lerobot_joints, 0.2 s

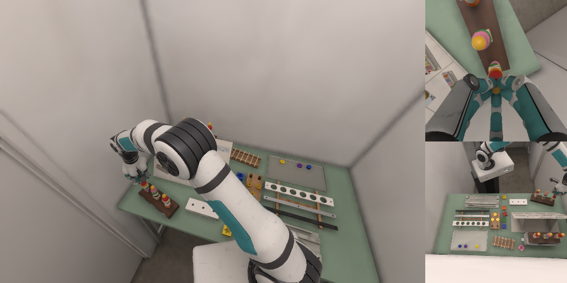R joints -44 45 80 1 52 -23, 516 452 161, 2 3 -100, 40 92 4, 12, tips 0 -14 146, 13 -4 146, 8 11 146, -8 12 146, -13 -4 147. Torso joints 780. Base. Camera 22 179 877, 69 -10 -72, -14 -99 0
{"j1.pos": -44.4, "j2.pos": 45.3, "j3.pos": 80.4, "j4.pos": 0.9, "j5.pos": 52.2, "j6.pos": -22.8, "grip.pos": 8, "thumb_x.pos": 0.0, "thumb_y.pos": -13.5, "thumb_z.pos": 146.4, "index_x.pos": 13.2, "index_y.pos": -4.0, "index_z.pos": 146.4, "middle_x.pos": 8.4, "middle_y.pos": 11.2, "middle_z.pos": 146.2, "ring_x.pos": -8.3, "ring_y.pos": 11.9, "ring_z.pos": 146.5, "little_x.pos": -13.2, "little_y.pos": -4.0, "little_z.pos": 146.5, "t1.pos": 780.0, "forward.pos": 0.0, "left.pos": 0.0, "turn_left.pos": 0.0}

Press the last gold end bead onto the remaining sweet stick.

{"j1.pos": -44.4, "j2.pos": 45.3, "j3.pos": 80.3, "j4.pos": 0.9, "j5.pos": 52.1, "j6.pos": -22.7, "grip.pos": 0, "thumb_x.pos": 1.0, "thumb_y.pos": 3.0, "thumb_z.pos": 135.7, "index_x.pos": -10.6, "index_y.pos": 4.6, "index_z.pos": 129.6, "middle_x.pos": -5.3, "middle_y.pos": -9.6, "middle_z.pos": 129.5, "ring_x.pos": 4.5, "ring_y.pos": -8.8, "ring_z.pos": 130.6, "little_x.pos": 10.5, "little_y.pos": 4.9, "little_z.pos": 129.6, "t1.pos": 780.0, "forward.pos": 0.1, "left.pos": -0.1, "turn_left.pos": 0.0}
